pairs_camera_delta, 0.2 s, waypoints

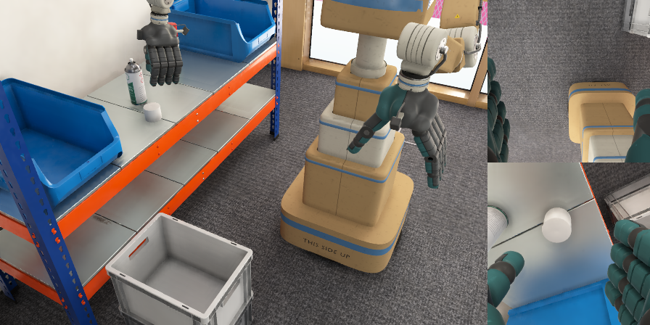R -313 -329 1606, -13 85 51, 55 49 -68, 105, tips 0 -69 180, 43 62 184, 14 62 184, -14 62 184, -43 62 184. L 346 -15 1007, 2 79 61, -87 -28 40, 156, tips 0 97 180, 43 -93 183, 14 -93 183, -14 -93 183, -43 -93 183. Camera 1539, -2 -79 -61

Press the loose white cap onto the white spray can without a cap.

R: position x=-19 y=+32 z=+25 rotation rx=-2.3 ry=+3.7 rz=+6.0 grip=-14 thumb thumb_x=+0 thumb_y=+9 thumb_z=+0 index index_x=+0 index_y=-6 index_z=+0 middle middle_x=+0 middle_y=-6 middle_z=+0 ring ring_x=+0 ring_y=-6 ring_z=+0 little little_x=+0 little_y=-6 little_z=+0 | L: position x=+0 y=+0 z=+0 rotation rx=+0.0 ry=-0.1 rz=+0.1
